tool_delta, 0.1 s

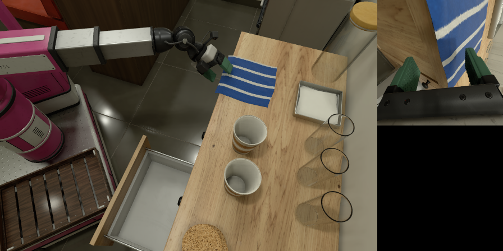R 119 668 570, 74 62 -28, 58 -79 -22, 78. Camera 1467, 0 89 46, 100 0 0

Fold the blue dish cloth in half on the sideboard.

R500506506482500500497
